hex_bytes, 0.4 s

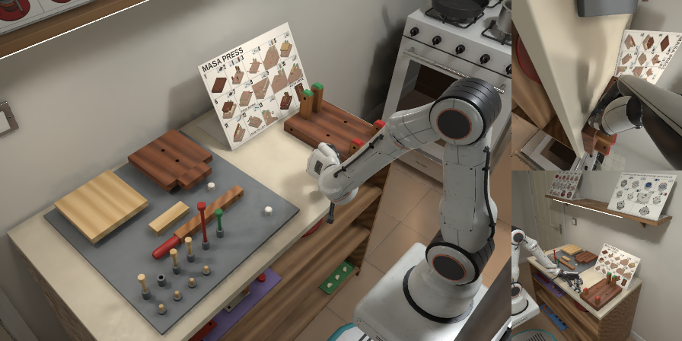R 274 1041 1050, 63 52 58, -73 14 67, 0, tips 22 56 177, 23 75 179, 9 62 105, -14 57 94, -31 55 85. Base. Camera 1070, 0 71 71, 100 -1 0

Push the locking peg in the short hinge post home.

7D8803845800800800FFF8188FF7AD8347147A28018017A78017FF7C48128117BC800800800
